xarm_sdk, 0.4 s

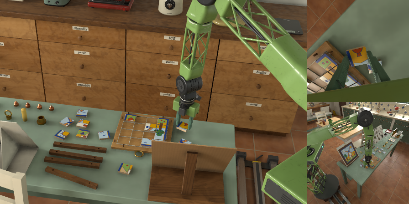R 775 -18 40, 0 0 -100, -94 -35 0, 49. Base. Camera -263 1064 1262, 61 -52 -59, -62 -78 5
arm.set_servo_cartesian([774.8, -18.1, 39.9, -179.9, 0.2, -69.3])
arm.set_gripper_position(401)
base.move(0.0, 0.0, 0.0)

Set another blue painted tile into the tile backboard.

arm.set_servo_cartesian([774.8, -18.1, 46.8, -180.0, 0.3, -69.3])
arm.set_gripper_position(354)
base.move(0.1, 0.0, 0.0)
